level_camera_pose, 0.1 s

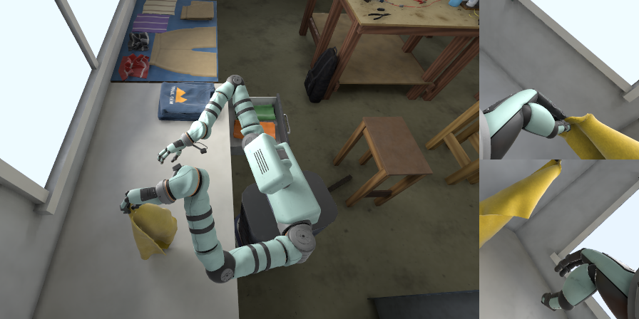R -262 920 558, -48 82 -31, -69 -57 -44, 42, tips 13 12 104, 18 66 105, 4 67 105. L -264 653 240, -55 82 -17, 78 58 24, 0, tips 13 -32 105, 18 -43 106, 3 -41 106. Base. Camera 1932, 5 85 53, 100 -6 0
R434730389452582469431443456042t500500500i500500500m500500500 L434663310445582483578558524000t500500500i500500500m500500500 B500500500

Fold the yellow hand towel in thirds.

R434730389452582470431443455042 L434664309445582483578557524000t504464479i497527485m501513492 B483494488
